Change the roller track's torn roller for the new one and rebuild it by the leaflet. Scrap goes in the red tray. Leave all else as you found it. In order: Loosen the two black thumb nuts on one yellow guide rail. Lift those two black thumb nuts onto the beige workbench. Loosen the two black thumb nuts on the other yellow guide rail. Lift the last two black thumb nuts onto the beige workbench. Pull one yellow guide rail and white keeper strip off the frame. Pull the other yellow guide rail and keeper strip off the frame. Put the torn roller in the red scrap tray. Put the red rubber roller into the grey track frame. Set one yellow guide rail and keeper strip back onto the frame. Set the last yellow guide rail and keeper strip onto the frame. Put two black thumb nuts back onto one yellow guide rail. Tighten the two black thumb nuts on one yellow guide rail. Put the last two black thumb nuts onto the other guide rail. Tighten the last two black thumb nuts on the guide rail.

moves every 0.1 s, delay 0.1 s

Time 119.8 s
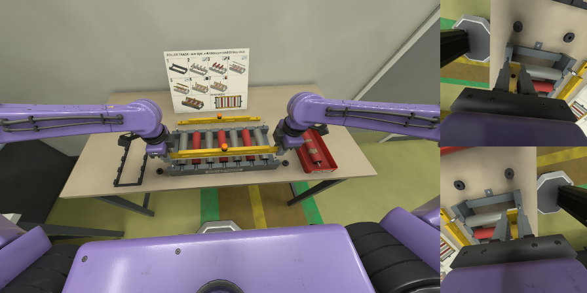C558 R556626320501600501508501400020e620546273 L452626312499600501491499600020e387540268 E496557

R500508498
hold
L500500499
hold
hold
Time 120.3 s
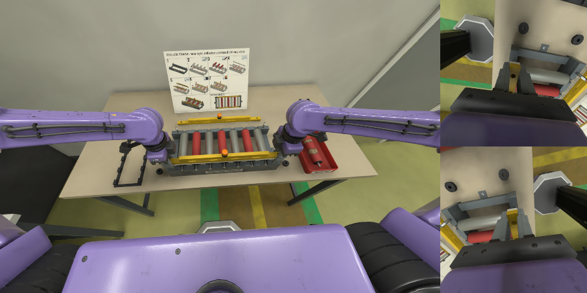C558 R556629318501600500508500400020e621547272 L452629309499600500491500600020e387541267 E496557

R500501500 L500501500
R500503500500500501500 L500503500e497506501
R500506499 L500506499500500499500e497507502
R500507499 L500507499
R500508499e503508501 L500509499
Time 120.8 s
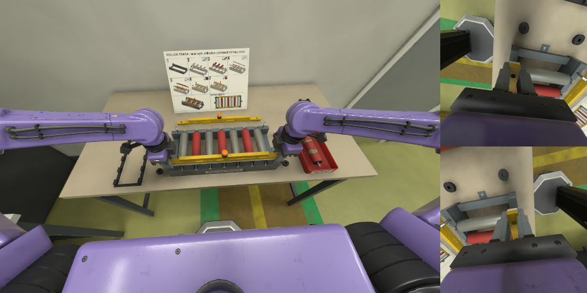C558 R556630318501600500508500400020e621548273 L452630309499600500491500600020e387542268 E496557

R500509500e502508502 L500509499
R500507500 L500507499
R500504500 L500504500
R500502500500500501500 L500502500
hold
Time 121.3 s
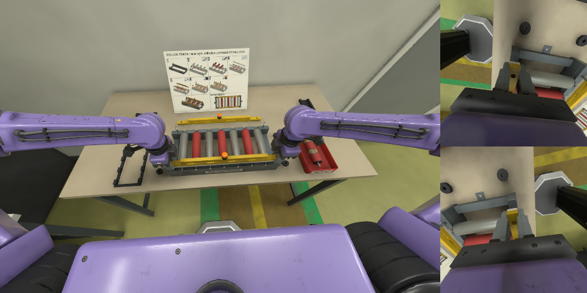C558 R556634318501600500509500400020e621550274 L452634309500600500491500600020e387544269 E496557

hold
hold
R500502499 L500502499
R500505499 L500505499
R500511499 L500511499
R500514500 L500514500
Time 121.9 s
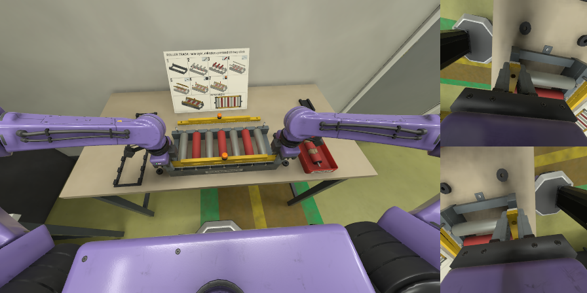C558 R556635318500600500509500400020e621550274 L452635309500600500491500600020e387544270 E496557

R500514500 L500514500
R500511500 L500511500
hold
L500502499
hold
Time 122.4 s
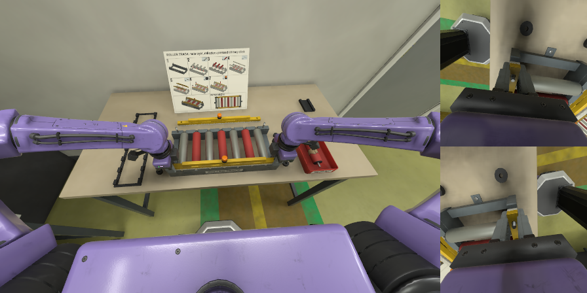C558 R556640318500600500509500400020e621551276 L452640309500600500491500600020e388546272 E496557

hold
R500501500500500501510 L500501500500500500510
hold
hold
hold
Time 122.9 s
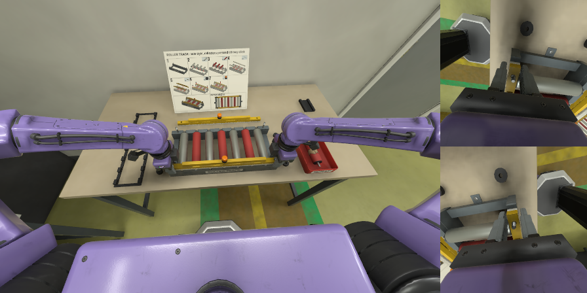C558 R556641318500600500509500400030e621551276 L452641309500600500491500600030e388546272 E496557

R500497500 L500497500
R500491499 L500491500
R500481500 L500481501
R499469502 L500469502e496491488
R499464511 L499464510
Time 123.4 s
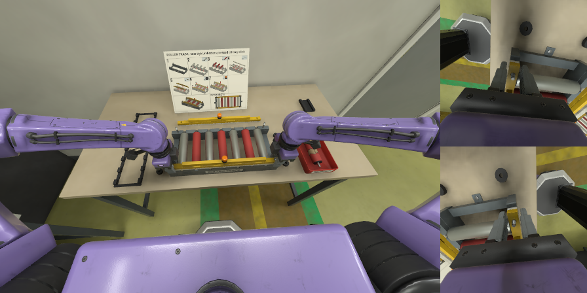C558 R556638318499600500509500400030e622551275 L452638309500600500491500600030e388545271 E496557

R498466523 L498466522
R497476538e483486517 L497476538
R496487552e476489528 L497488552
R496496561e472495535 L496496561
R496500565500500500500e469498537 L496500565
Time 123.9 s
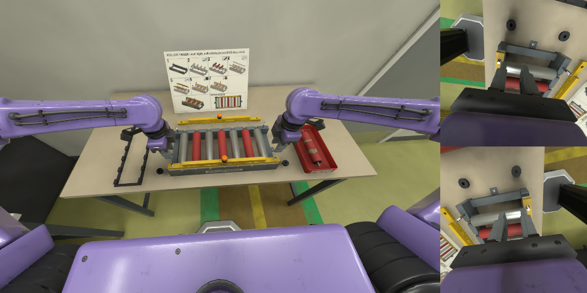C558 R555626329500600500509500400030e617545278 L451626320500600500491500600030e390542272 E496557

R495500566e467502537 L495500565
R495500565e466506536 L495500565
R495500565 L495500565
R496501565 L496500566
R496501566 L496501565e535522530
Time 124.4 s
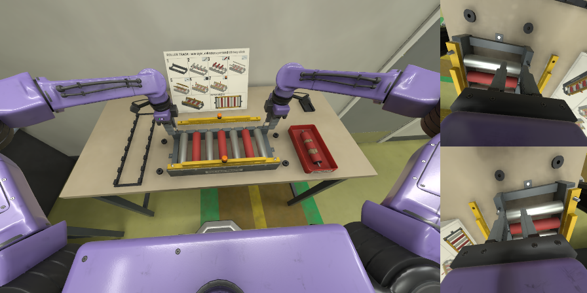C558 R553625360500600499509499400030e598547297 L449625351500600499491501600030e404548287 E496557

R496501566 L495501565e539528530
R496506560 L495507559
R496516550 L496516550
R497529535 L498529536
R499542520 L499541521
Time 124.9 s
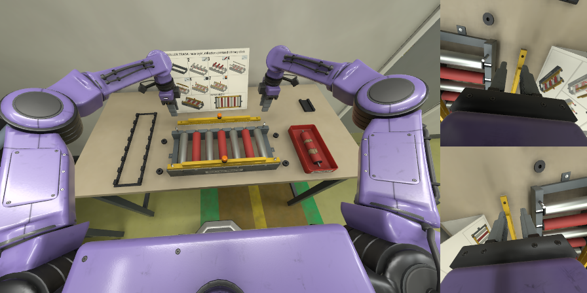C558 R551627384499600499509499400030e581556308 L446627375501600499492501600030e418558297 E496557

R501544509 L500544509
R501537503 L499537503
R501524501 L499524501
hold
hold
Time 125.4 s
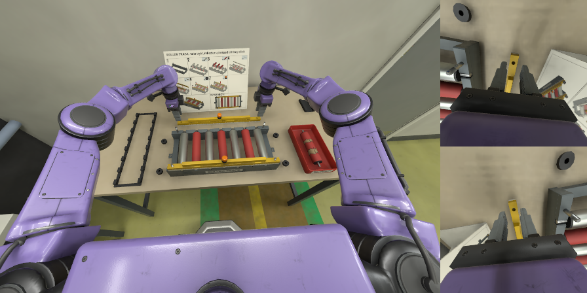C558 R550643389499600500509500400030e574567311 L446643380500600500491500600030e425569301 E496557

hold
hold
L500500500
R500502500 L500502500
R500506500 L500506499
R500512500 L500512499
